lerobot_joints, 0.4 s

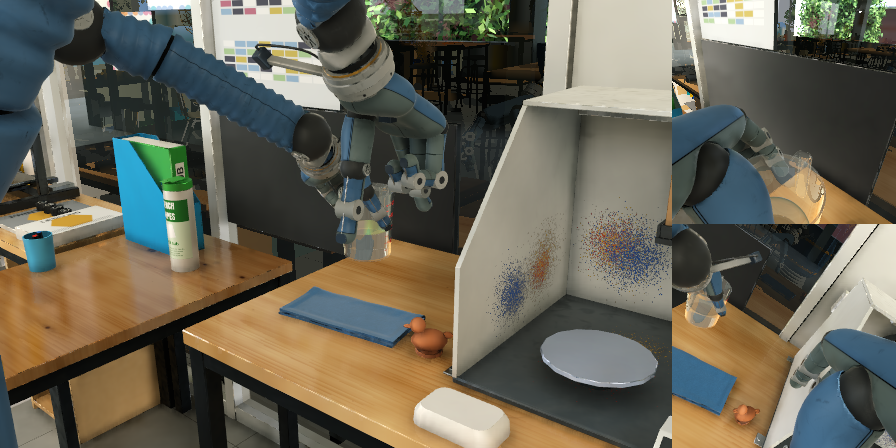R joints 154 23 22 116 -87 -30 76, 670 -235 295, 0 0 -100, 100 0 0, 111, tips 26 -18 196, 27 167 197, 11 70 120, -18 64 107. L joints 109 -9 28 56 83 48 -31, 1009 71 165, 54 -21 -82, -49 -86 -11, 103, tips 26 -7 199, 37 -135 199, 7 -137 199, -22 -135 194. Torso joints 308. Camera -74 -804 585, 71 64 -31, 66 -75 -3
{"right_j1.pos": 153.8, "right_j2.pos": 23.3, "right_j3.pos": 22.2, "right_j4.pos": 116.5, "right_j5.pos": -87.0, "right_j6.pos": -30.1, "right_j7.pos": 75.9, "right_grip.pos": 72, "right_thumb_x.pos": 26.5, "right_thumb_y.pos": -17.7, "right_thumb_z.pos": 196.3, "right_index_x.pos": 26.8, "right_index_y.pos": 167.3, "right_index_z.pos": 197.4, "right_middle_x.pos": 11.0, "right_middle_y.pos": 70.4, "right_middle_z.pos": 119.7, "right_ring_x.pos": -18.3, "right_ring_y.pos": 64.4, "right_ring_z.pos": 106.7, "left_j1.pos": 108.7, "left_j2.pos": -8.6, "left_j3.pos": 27.6, "left_j4.pos": 55.7, "left_j5.pos": 83.2, "left_j6.pos": 48.3, "left_j7.pos": -31.2, "left_grip.pos": 67, "left_thumb_x.pos": 25.6, "left_thumb_y.pos": -7.1, "left_thumb_z.pos": 198.6, "left_index_x.pos": 37.3, "left_index_y.pos": -135.0, "left_index_z.pos": 199.2, "left_middle_x.pos": 7.2, "left_middle_y.pos": -137.3, "left_middle_z.pos": 199.1, "left_ring_x.pos": -21.7, "left_ring_y.pos": -135.4, "left_ring_z.pos": 193.6, "t1.pos": 308.2}

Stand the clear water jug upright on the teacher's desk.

{"right_j1.pos": 153.8, "right_j2.pos": 23.2, "right_j3.pos": 22.1, "right_j4.pos": 116.5, "right_j5.pos": -87.1, "right_j6.pos": -30.0, "right_j7.pos": 76.0, "right_grip.pos": 72, "right_thumb_x.pos": 26.3, "right_thumb_y.pos": -17.3, "right_thumb_z.pos": 196.4, "right_index_x.pos": 27.0, "right_index_y.pos": 167.1, "right_index_z.pos": 197.4, "right_middle_x.pos": 11.1, "right_middle_y.pos": 70.3, "right_middle_z.pos": 119.6, "right_ring_x.pos": -18.5, "right_ring_y.pos": 64.9, "right_ring_z.pos": 107.0, "left_j1.pos": 110.5, "left_j2.pos": -8.0, "left_j3.pos": 28.4, "left_j4.pos": 57.7, "left_j5.pos": 84.2, "left_j6.pos": 49.0, "left_j7.pos": -32.2, "left_grip.pos": 58, "left_thumb_x.pos": 28.6, "left_thumb_y.pos": -30.1, "left_thumb_z.pos": 198.6, "left_index_x.pos": 37.0, "left_index_y.pos": -121.1, "left_index_z.pos": 199.2, "left_middle_x.pos": 7.3, "left_middle_y.pos": -132.1, "left_middle_z.pos": 198.5, "left_ring_x.pos": -21.8, "left_ring_y.pos": -135.2, "left_ring_z.pos": 193.6, "t1.pos": 308.2}
